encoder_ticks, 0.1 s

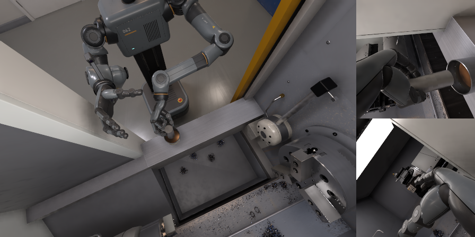R joints 37 24 -8 126 1 -56 118, 615 -146 481, 66 74 17, 72 -68 13, 96, tips 17 -13 122, 29 106 124, 6 107 125, -18 107 121. L joints 67 36 -72 112 13 -63 13, 605 -83 158, 77 22 -60, -31 95 -5, 31, tips 17 -22 124, 26 -69 125, 6 -70 125, -14 -43 57. Torso joints 605. Camera 830 -58 865, -33 5 -94, 40 91 -9
2466,2324,1952,3479,2060,1408,3391,96,17,-13,122,29,106,124,6,107,125,-18,107,121,2806,2461,1233,3319,2198,1326,2191,31,17,-22,124,26,-69,125,6,-70,125,-14,-43,57,605

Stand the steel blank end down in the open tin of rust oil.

2465,2324,1952,3481,2060,1408,3391,96,17,-13,122,29,106,124,6,107,125,-18,107,121,2813,2451,1222,3311,2211,1312,2178,16,18,-51,115,25,-54,120,6,-55,120,-13,-43,57,605
